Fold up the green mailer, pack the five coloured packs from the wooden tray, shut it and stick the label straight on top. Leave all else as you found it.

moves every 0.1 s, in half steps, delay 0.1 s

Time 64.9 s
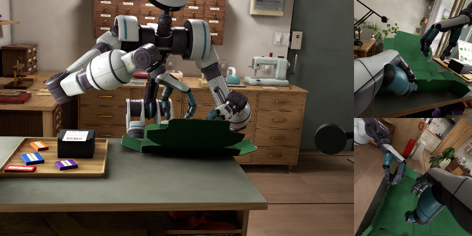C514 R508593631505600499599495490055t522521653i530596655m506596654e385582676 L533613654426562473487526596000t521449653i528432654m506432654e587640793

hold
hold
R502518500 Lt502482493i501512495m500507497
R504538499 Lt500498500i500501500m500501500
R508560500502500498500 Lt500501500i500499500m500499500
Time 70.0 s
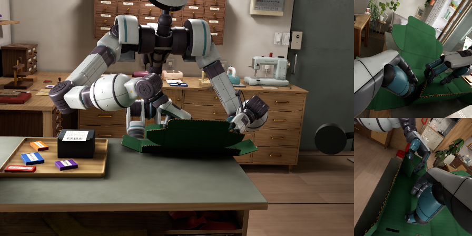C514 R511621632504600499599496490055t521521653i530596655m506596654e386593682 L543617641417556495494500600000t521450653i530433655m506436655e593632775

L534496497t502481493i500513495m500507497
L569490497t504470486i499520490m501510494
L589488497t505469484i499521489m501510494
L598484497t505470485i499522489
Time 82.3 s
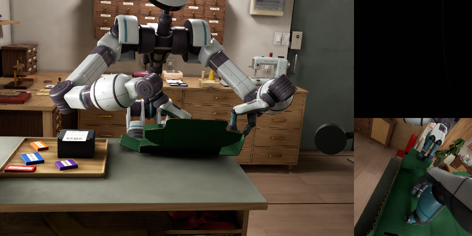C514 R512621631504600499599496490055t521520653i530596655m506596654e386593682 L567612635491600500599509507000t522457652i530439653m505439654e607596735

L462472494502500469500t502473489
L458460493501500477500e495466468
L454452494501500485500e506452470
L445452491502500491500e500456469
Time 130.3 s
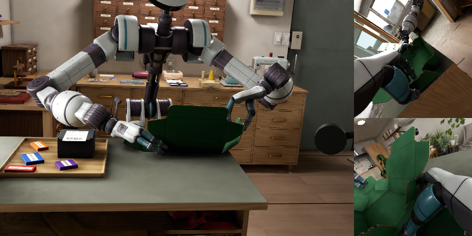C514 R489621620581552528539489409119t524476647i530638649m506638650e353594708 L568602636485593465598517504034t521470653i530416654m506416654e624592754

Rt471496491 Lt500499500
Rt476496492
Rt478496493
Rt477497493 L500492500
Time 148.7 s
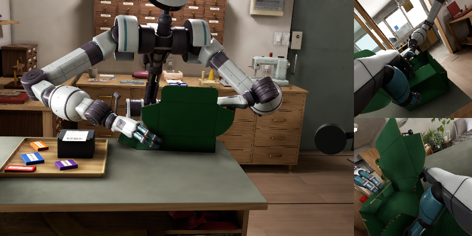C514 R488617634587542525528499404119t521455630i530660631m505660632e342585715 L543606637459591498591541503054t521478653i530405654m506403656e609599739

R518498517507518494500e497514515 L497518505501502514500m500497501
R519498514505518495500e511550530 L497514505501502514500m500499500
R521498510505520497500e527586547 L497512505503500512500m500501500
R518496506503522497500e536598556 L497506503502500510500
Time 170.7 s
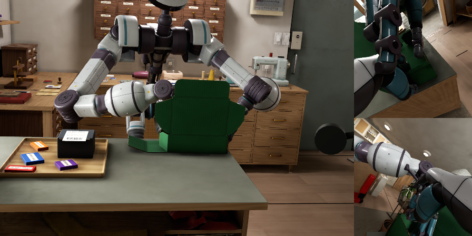C514 R552596649566571476567430476050t522527653i529624655m506571655e390605689 L554620635501600500599499517008t521453651i529425654m506423654e614591738

Rt500502500m500495500
Rt500503500m500495500
hold
Rt500503500
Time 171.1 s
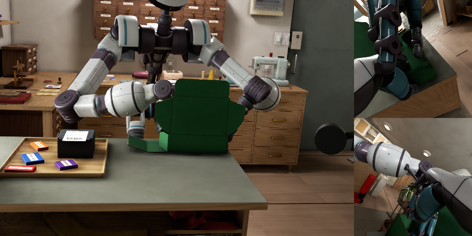C514 R552596649566571476567430476044t522529653i529624655m506565655e390605689 L554620635501600500599499517008t521453651i530426654m506423654e614591738

Rt500503500
hold
Rt500503500
Rt500503500
Rt500503500
Rt500503500
hold
Rt499502500
Rt499502500
Rt500502500
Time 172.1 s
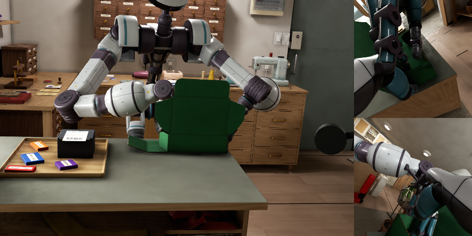C514 R552596649566571476567430476036t521538653i529624655m506564655e390605689 L554620635501600500599499517008t521453651i530426654m506424653e614591738

Rt500503500
hold
Rt500502500
Rt500503500
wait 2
Rt500502500
R501502504t500502500
R500502508500502500500t500502500
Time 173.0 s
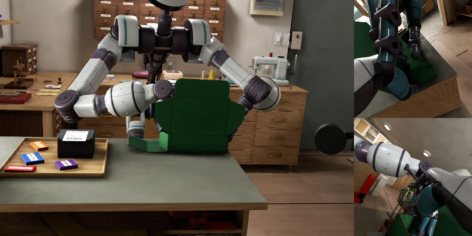C514 R552596649566571476567430476031t522543653i529624655m506564655e390605689 L554620635501600500599499517008t521453651i530426654m506424653e614591738

R501502512t500502500
R501502512t500502500
R501504512500502500500t499502500
R501504512t499502500
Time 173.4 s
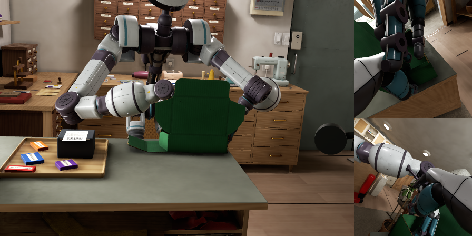C514 R552596652566571475567430475029t522545653i529624655m506564655e391608691 L554620635501600500599499517008t521453651i530426654m506424653e614591738

R501502512500502500500t500502500
R500502510500502500500t500503500
R500502510
R502502508500502500500t500502500
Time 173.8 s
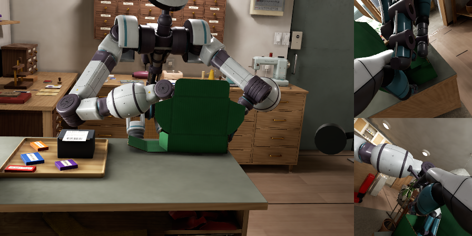C514 R552597654565571474566430474026t521548653i529624655m506564655e391610693 L554620635501600500599499517008t521453651i530426654m506424653e614591738

R501500504t500503500
hold
Rt500503500
Rt500505497i500498500m500497498
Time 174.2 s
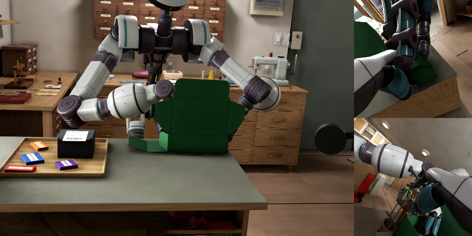C514 R552597654565571474566430474023t522551653i529624655m506564655e392611694 L554620635501600500599499517008t521453651i530426654m506424653e614591738

Rt500499500i500503499m500500499
Rt500500501i500501499
Rt500498501
Rt500501500
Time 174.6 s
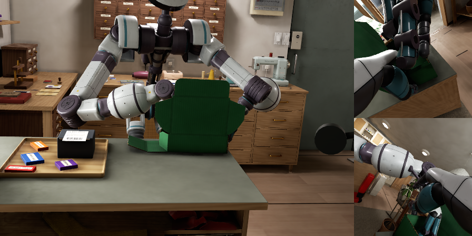C514 R552597654565571474566430474020t522551653i529619657m506564654e392611694 L554620635501600500599499517008t521453651i530426654m506424653e614591738

Rm500500501
Ri501505498
Rt500501499i501507498m500499500
Rt501514494i500498500m500495497
Rt503526488i500488502m500491495
R501502496t504530485i499483502m501490494
R503508483t502521489i500489501
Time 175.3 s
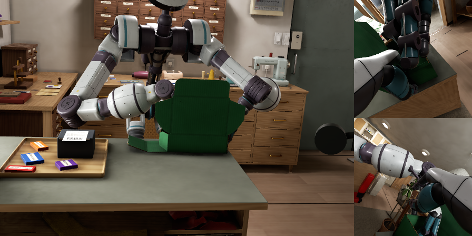C514 R552597654565571474566430474000t524568646i529608659m506559652e392611694 L554620635501600500599499517008t521453651i530426654m506424653e614591738

R504516472500500498500t501508496i500496500
R503524475t499501500
R501530484m500499500 Lt504476490
R498528492t499502499m500498500
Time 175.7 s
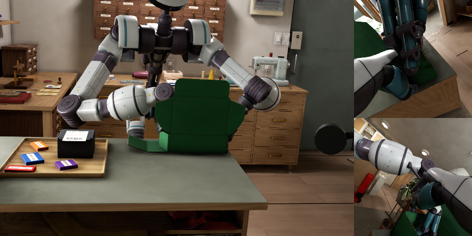C514 R553600650566571474566429474000t526578641i529598659m507555649e392611693 L554621635501600500599499517008t521453651i530426654m506424653e614591738

R495526497t496474512i501528495m499509505
R496524499i501525495m499509505
R496526499t496476510i501522495
Ri500510497
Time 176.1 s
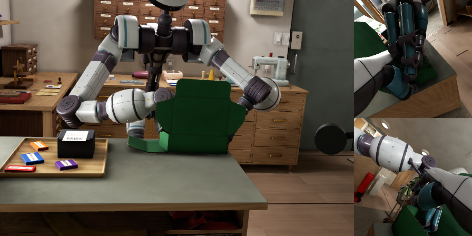C514 R552604649566570473565429474007t524561651i530616657m506561652e390612695 L555621635501600500599499517007t521453651i530427653m506425653e614591738

Rm500504502 Lt505474490i499520492m501511496
hold
Rt498496501m500502501
Lt505475490
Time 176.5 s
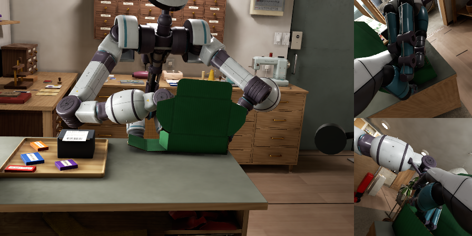C514 R552604649566570473565428474008t524562650i529618657m506563652e390612695 L555621635501600500599499517005t521453651i528429653m506427653e614591738

Rt498495502 Lt502488496i501509497m500504498
Lt500500499i501500500m500499500
Lt500501500i500499500
Lm500499500
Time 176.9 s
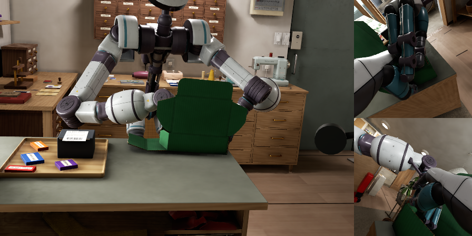C514 R552604649566570473565428474008t524562650i529618657m506564652e390612695 L554621635501600500599499517008t520455651i529428654m506426653e614591738

Lt501499500i499499500m500499500
Lt501500500i500499500m500498500
Lt501505500i500494500m500494500
Lt501510500i501491500m500491500
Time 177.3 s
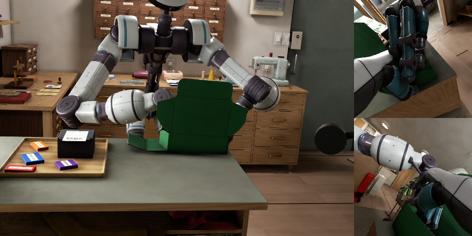C514 R552604649566570473565428474008t524562650i529618657m506564652e390612695 L554620635501600500599499517012t520457652i528425654m506423654e614591738

Lt501511501i502490500
Lt501507501i502491500m500497501
L502502498502500502500t500502501m500499501
Li500501501
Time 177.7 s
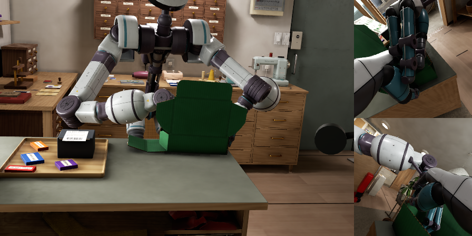C514 R552605649566570473565428474008t524562650i529618657m506564652e390612695 L554620635501600500599499517032t521467653i530414654m506415654e614591738

hold
Li500504500m499501500
R503518497 Li500502500
R503524497
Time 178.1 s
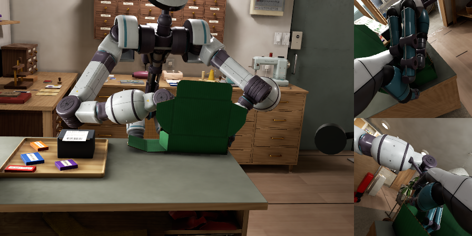C514 R552605649566570473565428474008t524562650i529618657m506564652e390612695 L554620635500600501599500517031t521467653i530416655m506415655e614591738

R503526495
R503524495
hold
Lm501501500
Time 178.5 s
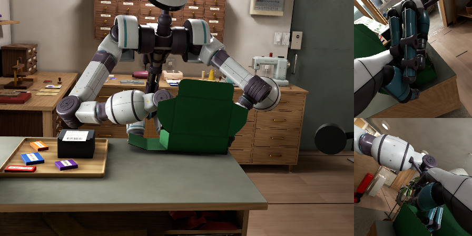C514 R552605650567569473565428475008t524563649i529618657m506565653e390613696 L554620635500600500599500517031t521467653i530416655m505415655e614591738

hold
hold
hold
hold
L503504495
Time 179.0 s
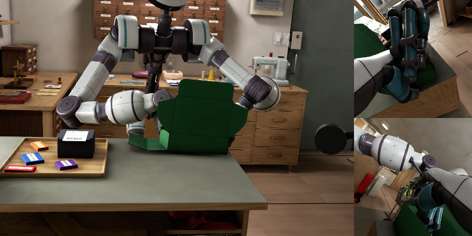C514 R552605650567569473565428475008t524563649i529618657m506565653e390613696 L554620635500600501599500517030t521467653i530416655m506415655e614591738

L503506495
L503506495
Lm500501499
hold
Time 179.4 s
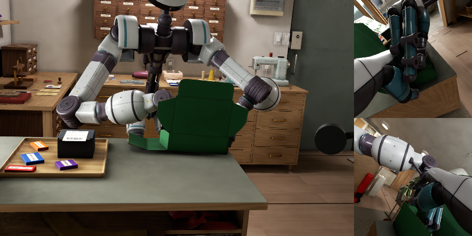C514 R552605650567569473565428475008t524563649i529618657m506565653e390613696 L554621635500600501599500517030t521467653i530417655m506416654e613591738

hold
R503504497 L503502497500502500500t500497500i500504500m499500500
R502486500 L503502497500504500500t500496500i500506500
R500472510 L503502497500506500500t500496500i500503500
R495464526t498497501e495492497 L502502500500506500500t500496500i500499499
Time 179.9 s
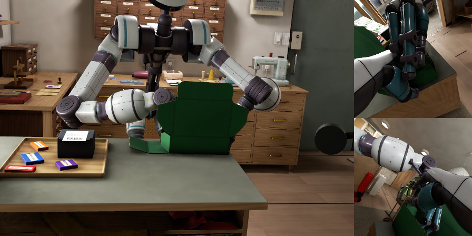C514 R552602650566571473565429474010t524560651i529618657m506563653e391612695 L555621634500600500599500514025t521464653i530420655m505416654e613591737

R490480547i500505499m500500501e491508514 L500502502500506500500t500496500m501500500
R486500558t499500500i500504499m500499500e488524531 L500502502500506500500t500501500i500502500
R486520560t499501500e488534541 L500502502t501489497i500512498m501504499
R491530551t498492502i500505498m500502501e488532541 Lt503476491i499521494m500508497
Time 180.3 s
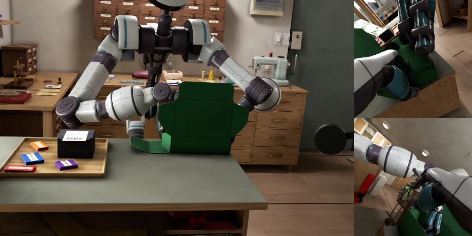C514 R549601661566571473566429474011t524560651i529620656m506563653e388616700 L555621635500600500599500511023t521462653i530421655m506416654e613591736

R495546532i500503498e492528537 Lt504466486i499524491m500511496
R499554513t498492502i500504498e492522530 Lt503473488i499518493
R501546496e497510517 Lt503476490i500518493m500506499
R503530485e501500504 Li500519493
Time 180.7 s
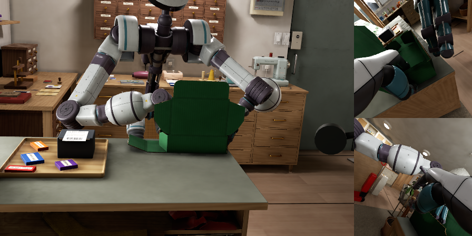C514 R549610664566571473565429474019t522552653i529618657m506564654e387620706 L555621635500600501599500511004t521451650i529428653m506426651e613591737

R504516481e503494493 Lt504476490i500520492m500504499
R504508479t500506498i500503500m500497499e501492487 Lt504475489i500521492m500506498
R501502484t502519492i500494501m500493497 L500500500500502498500t504474489
R498500490t504530485i500483502m500490494
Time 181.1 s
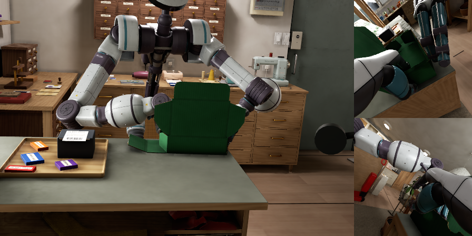C514 R550612662566570474565429474014t523556651i529619657m506563654e387619705 L555621634500600500599500511003t521452651i531429653m506426652e613591736

R496494501t503527486i500482503m500490495
R496482509t501515491 Lt504473489i498522491m501507498
R497460507t500503499m500497499
R500444500t499498502i500498500
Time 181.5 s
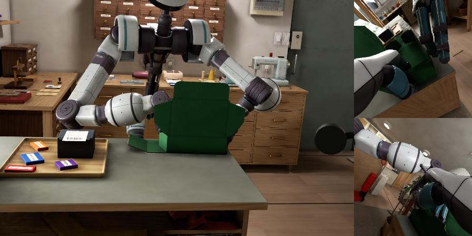C514 R549608663566571473566429474000t526581639i529601659m506553649e387619704 L555621635500600500599500510003t522452651i530429654m506427652e613591736

R504448483
R507464466t499500500i500498499
R510476453t500501500 L500502500
R511484448t496472513i501526496m500511506 Lm500507496
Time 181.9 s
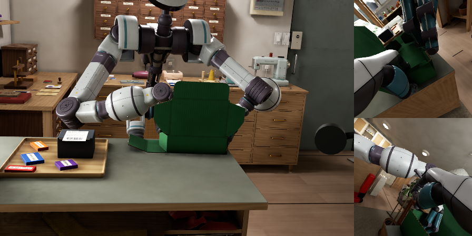C514 R550599657566571474566429474000t525580640i529598659m506553649e389613697 L555621635500600500599499510003t522452651i530429654m507427652e613591736

R513488454i501524496
R508492463i500516496
R504494479i500504498
hold
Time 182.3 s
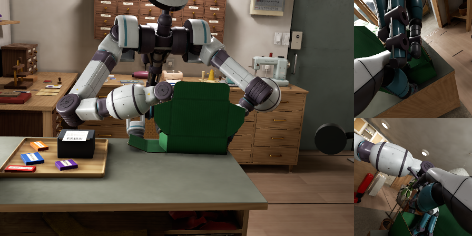C514 R552597649566571474566429474018t522554653i530620656m506564655e391609692 L555621635500600500599500510003t522452651i530429654m506427652e613591736

R500500500i500500499
Ri500496500
hold
Ri500496500
Ri500496500 L500498502
Ri500496500 L498498502t504474488m500508496
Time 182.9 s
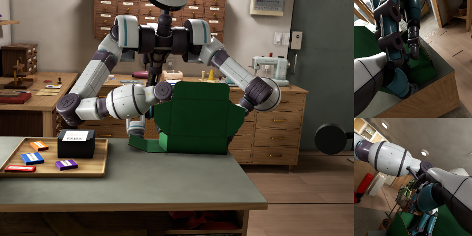C514 R552597649566571474566429474018t522552653i530617655m506564655e391609692 L555621635500600500599500510003t522452651i530429654m506427652e613591736

Ri500496500 L498498502
Ri500496500
Ri500496500
Ri500496500
Ri500496500
